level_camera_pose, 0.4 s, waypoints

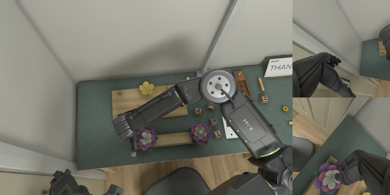R -30 854 168, 63 78 7, -78 62 6, 2, tips 13 29 104, 14 50 105, 5 37 59, -8 34 53, -18 33 47. L -170 591 -5, 0 100 0, 77 0 -63, 81, tips 13 10 103, 18 -89 104, 3 -90 105, -11 -90 102, -24 -88 86. Base. Camera 979, 0 93 37, 100 0 0
R492713292563578507422562506002t500500500i500500500m500500500r500500500l500500500 L458648249500600500577500437081t500500500i500500500m500500500r500500500l500500500 B500500500

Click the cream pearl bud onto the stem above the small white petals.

R491713292563578507422562506002t499500500i500499500m500500502r500500502l500499502
